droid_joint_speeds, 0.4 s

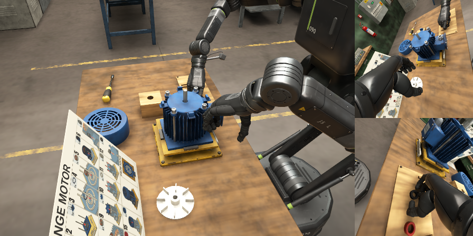R joints 71 53 -103 95 102 -30 -43, 433 -185 5, -1 1 -100, 34 94 0, 23, tips 16 21 106, 16 74 107, 6 43 74, -10 40 66, -21 39 60. L joints 50 49 -24 94 82 -89 -28, 497 288 244, 0 0 -100, -57 82 0, 59, tips 15 -10 125, 21 -84 126, 4 -84 125, -13 -85 122, -28 -87 109. Torso joints 305. Base. Camera 720 756 702, -15 -76 -64, -98 20 -1

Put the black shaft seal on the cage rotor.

[-0.02, 0.00, 0.00, -0.01, 0.00, 0.01, -0.01, 0.76, 0.000, 0.000, 0.000, 0.000, 0.000, 0.000, 0.000, 0.000, 0.000, 0.000, 0.000, 0.000, 0.000, 0.000, 0.000, 0.00, 0.00, 0.00, 0.00, 0.00, 0.00, 0.00, 0.38, 0.000, 0.000, 0.000, 0.000, 0.000, 0.000, 0.000, 0.000, 0.000, 0.000, 0.000, 0.000, 0.000, 0.000, 0.000, 0.000, 0.000, 0.000, 0.000]
